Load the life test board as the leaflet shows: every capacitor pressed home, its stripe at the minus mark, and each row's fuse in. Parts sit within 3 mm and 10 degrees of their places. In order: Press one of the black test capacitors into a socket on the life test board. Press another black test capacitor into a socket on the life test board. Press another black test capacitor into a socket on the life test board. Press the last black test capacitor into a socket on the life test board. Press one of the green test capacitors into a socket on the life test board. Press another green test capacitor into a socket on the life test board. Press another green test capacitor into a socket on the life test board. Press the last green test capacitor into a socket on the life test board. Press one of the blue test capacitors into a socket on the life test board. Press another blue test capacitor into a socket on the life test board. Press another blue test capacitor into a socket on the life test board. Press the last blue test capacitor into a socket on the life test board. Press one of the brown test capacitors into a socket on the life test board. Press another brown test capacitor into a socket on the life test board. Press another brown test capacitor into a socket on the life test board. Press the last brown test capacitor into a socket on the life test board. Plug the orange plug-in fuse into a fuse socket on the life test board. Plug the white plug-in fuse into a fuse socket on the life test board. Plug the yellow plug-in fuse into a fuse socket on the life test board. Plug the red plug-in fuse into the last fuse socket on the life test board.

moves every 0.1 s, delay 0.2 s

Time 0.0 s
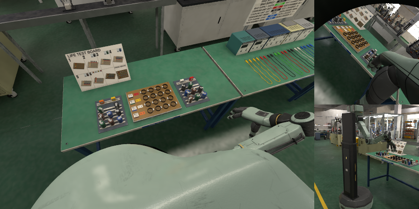C557 R608668324500600500446500584115t519487648i527625649m505626650r484626645e555637268 E467557

hold
E491498
E467494
E434489
E402483
E379479
E369477
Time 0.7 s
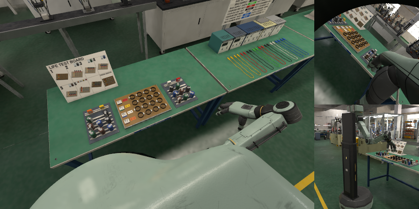C555 R584669346500600500428500569115t519487648i527625649m505626650r484626645e545638279 E454555

E374478
E393481
E424486
hold
hold
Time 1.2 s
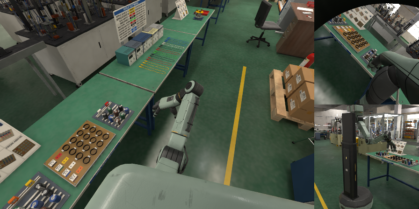C549 R499671372500600500401500514115t519487648i527625649m505626650r484626645e507640295 E418549

hold
hold
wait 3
B500500499
B500500495
B500500489
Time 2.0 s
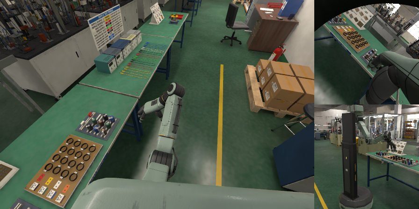C548 R490671371500600500400500507115t519487648i527625649m505626650r484626645e502640295 E414548

B500500482
B500500475
R501500500 B500500470
B500500465
B500500460
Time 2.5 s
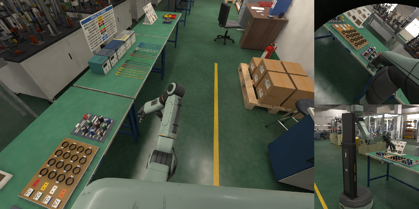C548 R490671371501600500400501507115t519487648i527625649m505626650r484626645e503640295 E414548

B500500454
R501500500 B500500450
B500500446
B500500442
B500500439
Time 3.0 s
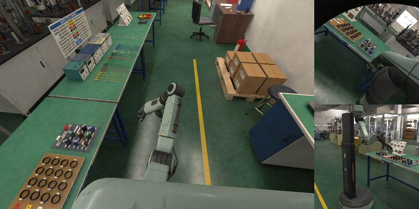C548 R491671371501600500400501507115t519487648i527625649m505626650r484626645e504640295 E414548

B500500437
B500500435
B500500433
B500500433
B500500432
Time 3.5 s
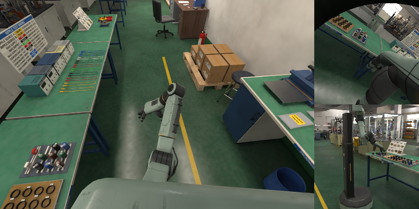C548 R491671371500600500400500507115t519487648i527625649m505626650r484626645e504640295 E414548

B500500432
B500500433
B500500435
B500500437
B500500440
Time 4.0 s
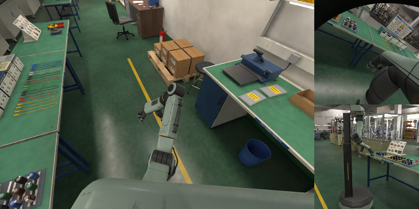C548 R491671371500600500400500507115t519487648i527625649m505626650r484626645e504640295 E414548

B500500442
B500500446
B500500451
B500500455
B500500460
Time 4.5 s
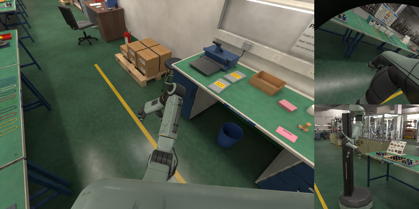C548 R491671371500600500400500507115t519487648i527625649m505626650r484626645e504640295 E414548

B500500465
B500500471
B500500476
R499499499 B500500482
R498499499 B500500489
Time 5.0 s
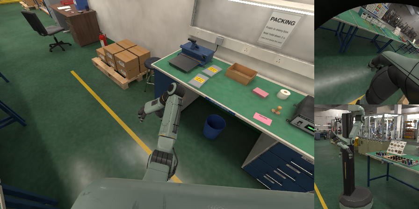C548 R490671371500600500400500507115t519487648i527625649m505626650r484626645e503640295 E414548

hold
B504500499
R500500500 B514500500
B525500501
B535500501
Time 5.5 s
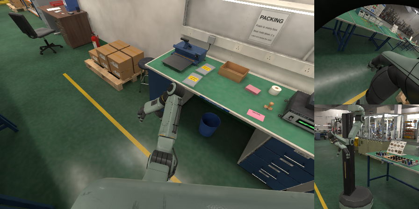C548 R490671371500600500400500507115t519487648i527625649m505626650r484626645e500640295 E414548

B543500501
B550500500
B554500500
B556500500
B556500501
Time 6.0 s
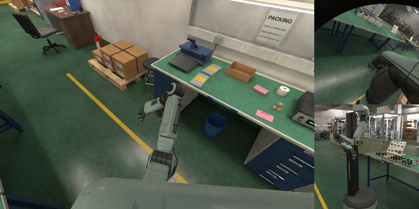C548 R490671371500600500400500507115t519487648i527625649m505626650r484626645e499640295 E414548

B554500501
B548500500
B540500500
B532500500
B522500500
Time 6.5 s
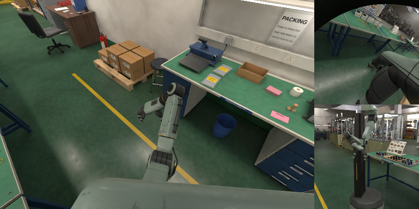C548 R491671371501600500400501507115t519487648i527625649m505626650r484626645e504640295 E414548

B510500500
B502500503
B500500508
B500500516
B499500523
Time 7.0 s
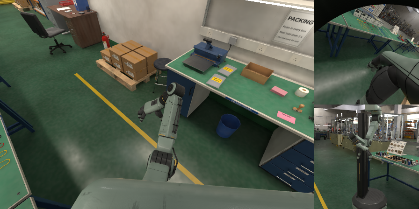C548 R490671371501600500400501507115t519487648i527625649m505626650r484626645e502640295 E414548

R497500500 B500500530
B500500537
R500500500 B500500543
B500500548
R499500499 B500500553
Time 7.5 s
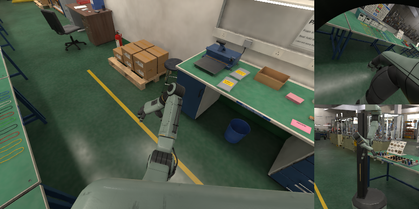C548 R490671371500600500400500507115t519487648i527625649m505626650r484626645e501640295 E414548

B500500558
B500500561
B500500563
B500500565
B500500567
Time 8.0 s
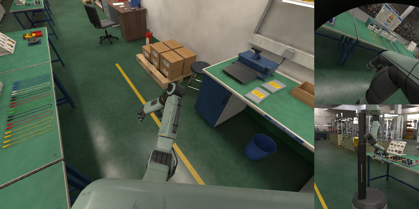C548 R490671371501600500400501507115t519487648i527625649m505626650r484626645e501640295 E414548

B500500567
B500500565
B500500564
B500500561
B500500559
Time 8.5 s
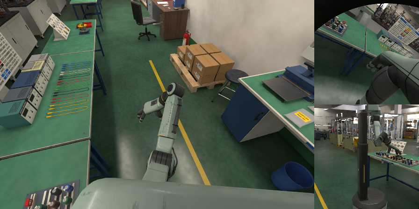C548 R490671371501600500400501507115t519487648i527625649m505626650r484626645e501640295 E414548

B500500555
B500500550
B500500544
B500500539
B500500533
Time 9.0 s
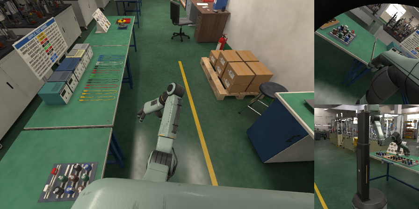C548 R490671371501600500400501507115t519487648i527625649m505626650r484626645e502640295 E414548

B500500525
R501500500 B500500518
B500500511
hold
R501499500
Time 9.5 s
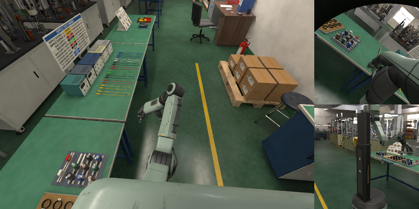C548 R490671371501600500400501507115t519487648i527625649m505626650r484626645e502640295 E414548

hold
hold
hold
E508501
E527503
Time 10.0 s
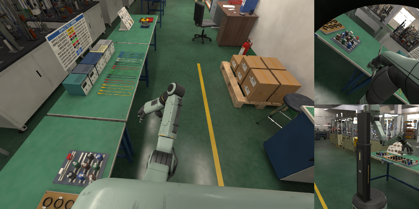C548 R490671371500600500400500507115t519487648i527625649m505626650r484626645e502640295 E414548

E556505
E587507
E615509
E637511
E650512
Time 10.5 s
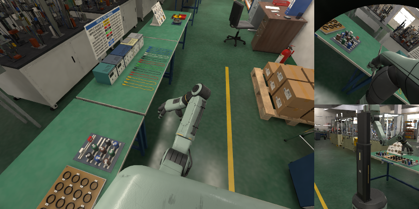C550 R538670367500600500408500540115t519487648i527625649m505626650r484626645e524640291 E433550

E656513
E652512
E640511
E620510
E592508
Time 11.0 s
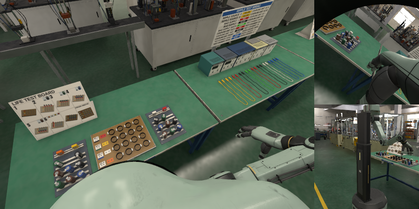C554 R631669285500600500474500596115t519487648i527625649m505626650r484626645e563638249 E485554

E559505
hold
hold
hold
hold
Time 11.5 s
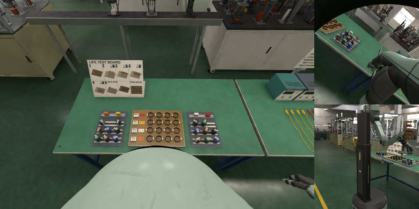C555 R641669249500600500500500600115t519487648i527625649m505626650r484626645e566638231 E500555

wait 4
Ri501500500m501500500r500488501
Ri502500500m502500500r500451492
Ri503500500m502500500r502430465
Rm502500500r503441438
Rr504473445
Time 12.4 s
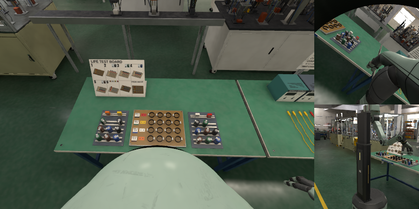C555 R641669249500600500500500600115t519487648i529625649m507626650r483575635e566638231 E500555

hold
Rr500500491
hold
R498500503
R496501506500501500500i500499500
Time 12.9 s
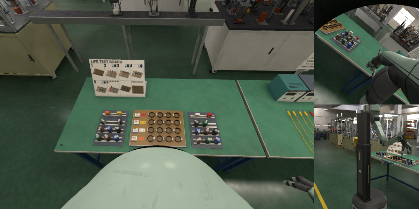C555 R641669249500600500500500600115t519487647i530625649m508626650r487548580e566638231 E500555

R493502511500502500500t500502501m500498500
R489503517500503500500t500501500i500499501m500499500
R485505523500504500500t500503501i500498501m500497500
R482507528500505500500t500504501i500496501m500498500
R480508533500505500500t500512503i500492502m500495501r500501498
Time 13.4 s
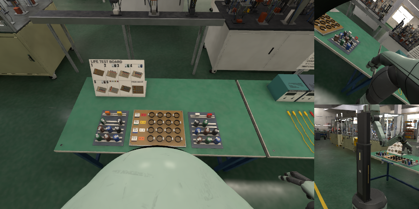C555 R636670256500600499505501600115t520488648i530624650m508624650r487548580e560643235 E500555

R477508536500506500500t500502500i500497500m500498500r500500501
R476508537500507500500t500502499i500498499m500496499r500500501
R476507537501507500500t500501500i500501500m500499500r500500501
R476507538501506500500t500513502i500496501m500494501r500500497
R476508539501506500500t500501500i500498500m500497501r499500500
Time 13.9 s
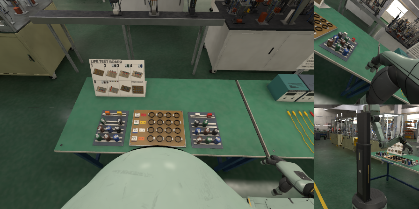C555 R624674276500600499517501598104t520496649i530618650m508619650r487548580e546652243 E500555

R476508539501506500500t500500499m500496500r500500501
R476508538500506500500i501500499m500497499
R476508538500506500500t500501499i500498499m500496499
R476509538501506500500t500503500i500497500m500496500
R476509538501507500500t500504500i500496500m500495500
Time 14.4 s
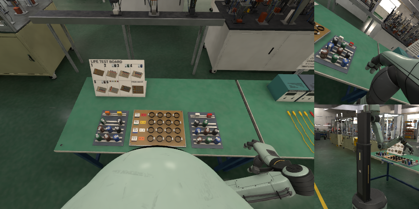C555 R611679298500600498529501596095t520499649i531614650m508613650r487549580e531658250 E500555

R476507538501507500500t500504500i500495500
R476507538501506500500t500504500m500495500
R476508537501506500500t500504500i500496500
R477508537501506500500t500504500i500495500m500496500
R477507537500506500500t500504500i500495500m500497500
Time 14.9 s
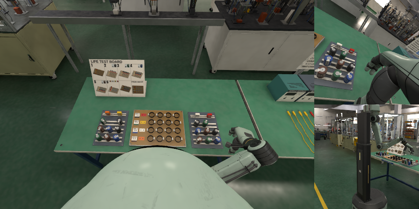C555 R597683319500600499541501591083t520505649i530608650m508606650r487549580e520661253 E500555

R475507536500507500500t500504500i500495500m500496500
R474508537501507500500t500504500i500496500m500496500
R475508536501506500500t500504500i500495500m500495500
R477508535501506500500t500504500
R478508534501506499500t500504500i500496500m500496500
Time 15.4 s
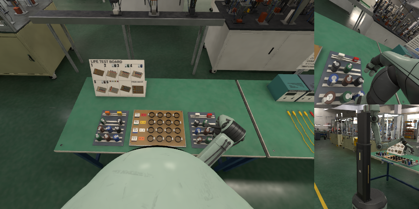C555 R584688339499600498553502585070t520511649i530600650m508600650r487549580e514662257 E500555

R479507533501505499500t500502500i500499500m500498500
R481506529501505500500t500510499i500494500m500494499r500500498
R483506525501504500500t500501500i500498500m500498500r500499500
R486505521500503500500t500502500i500498500m500498500r500499500
R489504517500503500500r500500501
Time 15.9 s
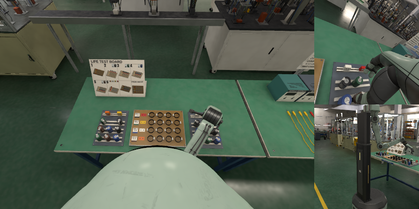C555 R573692356500600499561501579056t520519648i530594650m508594649r487548579e512661262 E500555

R492503513t500502500i500498500r500501500
R494503509501501500500t500506500i500496500m500497500r500501498
R496501505t500501500i500499500m501500500r499500500
Ri500501500r500500501
Rm500501500
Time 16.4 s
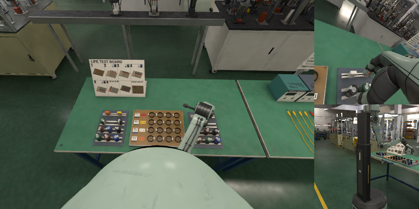C555 R568693363500600499564500577052t520521649i530592650m508592650r487549579e512661265 E500555

Rt500498500
Rt499500500i500499500
R500502501t500504500i500496500m500496500
R500505501i500498500m500498500r500500499
R500509500500501500500t501514498i500494499m500494499r500500497
R500512500t500502500i500498500m500498500r500499500
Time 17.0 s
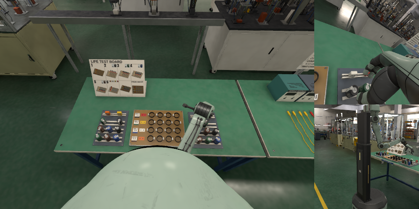C555 R568694363500600500564500577050t520522649i530591650m508591650r487549580e512661265 E500555

R500516500t500506499i500496499m500496499r500499500
R500520501t499495501i500501501m500500501r500500501
R500522501i500501500
R500523500500500500500
R500521499t500498500
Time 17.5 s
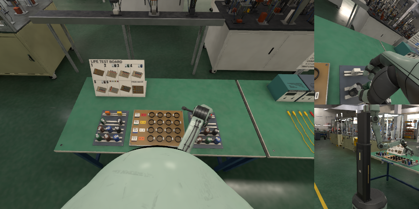C555 R568705364500600499564501577045t519525649i530588650m508588650r487548579e511661263 E500555

R500518499
R500516499
R500514499
R500510500
R499507500
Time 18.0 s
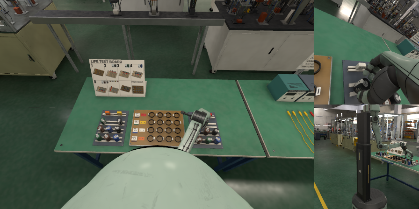C555 R568715363500600499564501577046t519523649i530589650m508588650r487548579e510661262 E500555

R499504501
hold
R500500500
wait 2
R500500499
R501500498t500501500i500501500m500499500
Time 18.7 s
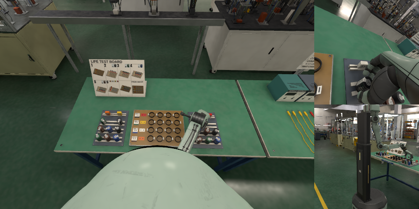C555 R568716363500600499564501577046t519523649i530589650m508588650r487548579e510661262 E500555

R501500498t500504500i500497500m500496500
Rt500505500i500496500m500494500
Rt500505500m500494500
Rt500504500i500496500m500494500
Rt500504500i500496500m500494500
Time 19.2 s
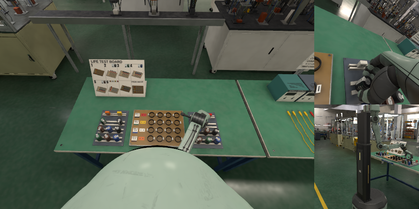C555 R568716363500600499564501577037t519528649i530585650m508583650r487548579e510661262 E500555

Rt500504500i500496500m500494499
Rt500499500i500496500m500499499
Rt500499500i500496500
Ri500496501
Rt500501500i500501500
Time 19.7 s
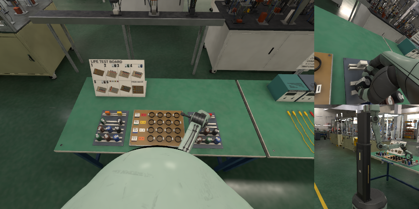C555 R568716363500600499564501577031t519529649i531580650m508579650r487548579e510661262 E500555

Rt501514497i499496498m500495498r500500499
Rt502522494i499492497m500491497r500500496
Rt502519495
R500497499t502520495i499490498m499490497r500500496
R500494499i499489497r500500497
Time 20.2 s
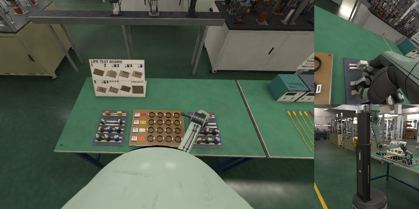C555 R568716363500600499564501577027t520533648i531579650m508578649r487548576e510661262 E500555

R500488500t501521494i498488497m499489496r500500497
R499482501t501522494m500489496r500501497
R497475502500499500500r500501497
R494470504500497500500t502525492i498487496m500487495r500501497
R487473508500493500500t503528490i498485495m500486494r500501497
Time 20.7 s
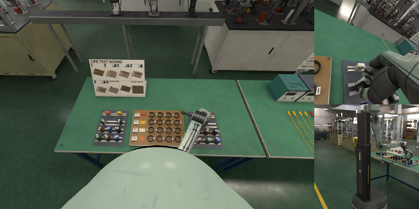C555 R567706363500600500563500577026t520533648i530578650m508577649r487549571e510661262 E500555

R479482512499489500500
R475490514499486501500r500501498
R475495515500485501500t502528491r500502499
R476497515501485500500
R475499514500484500500
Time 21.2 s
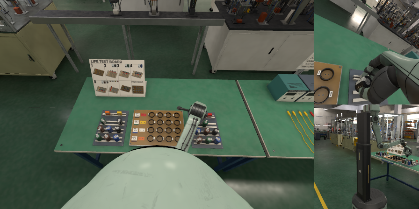C555 R557699369500600499546501589026t520533648i531578650m508577649r487551568e510661265 E500555

R475500513500484501500
R475499514500485501500
R475499514500485501500
R474500514501485501500
R478507511501488501500
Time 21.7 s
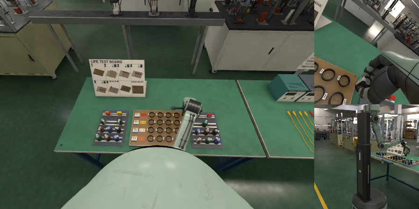C555 R542699377500600499518501598026t520533648i531578650m508577649r487552567e510660269 E500555

R484515508500492500500
R491519505500496500500
R497518502
R499514501
R500509500
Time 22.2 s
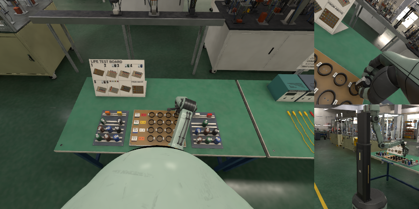C555 R535707381500600499504501600026t520533648i531578650m508577649r487552567e509659270 E500555

R500505499
hold
hold
R500499500
R500500499500498500500
R499502499500496500500
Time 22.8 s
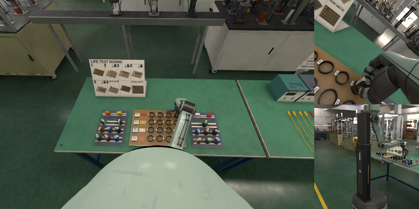C555 R535709381500600499504501600026t520533648i531578650m508577649r487552567e509660270 E500555

R499503499
R500503500500499500500
R500504500
R500504500
R500504499
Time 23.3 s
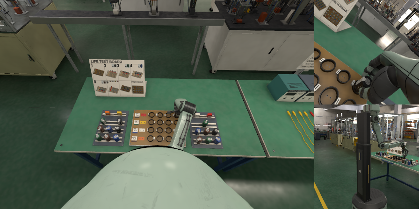C555 R534711381500600499500501600026t520533648i531578650m508577649r487552567e509659270 E500555

R500504499
R500506499
R500506499
R500500500500500500500
R500499499
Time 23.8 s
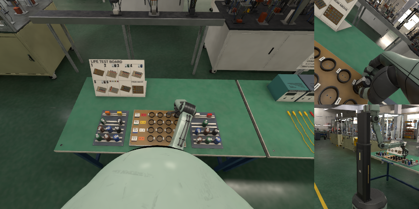C555 R535713381500600500501500600026t520533648i531578649m508577649r487552567e509660270 E500555

hold
hold
hold
hold
hold
R500502499
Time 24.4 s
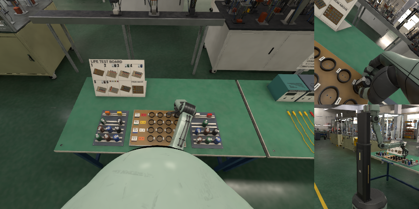C555 R535712381500600500501500600026t520533648i531578650m508577649r487552567e509660269 E500555

R500504499
R499507499
R499508500
hold
R500506499
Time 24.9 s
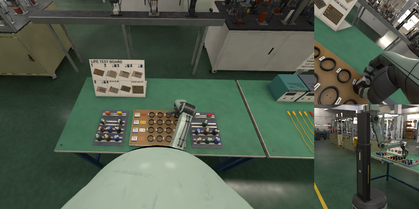C555 R535713381500600500501500600026t520533648i531578649m508577649r487552567e509660270 E500555

R500507499
hold
hold
hold
hold
